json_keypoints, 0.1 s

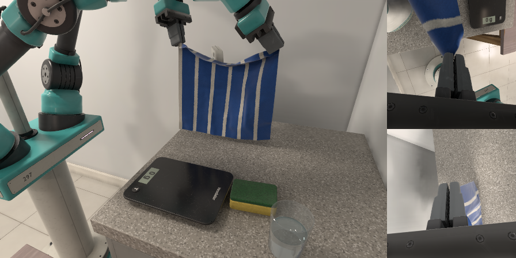R 868 49 297, 60 23 -77, -5 -95 -32, 2. L 604 95 301, 27 -37 -89, -43 -87 23, 2. Camera 863 -576 390, -28 84 -47, 95 30 -4
{"right": {"points": [796.8, 21.2, 389.5, 868.8, 59.2, 300.7, 867.8, 38.5, 293.7]}, "left": {"points": [571.2, 140.1, 407.0, 599.1, 86.0, 303.0, 608.4, 104.8, 298.0]}}

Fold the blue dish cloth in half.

{"right": {"points": [796.8, 21.1, 389.6, 868.8, 58.1, 300.5, 867.8, 39.2, 294.1]}, "left": {"points": [571.2, 140.1, 407.1, 599.4, 86.6, 302.9, 608.1, 104.0, 298.3]}}
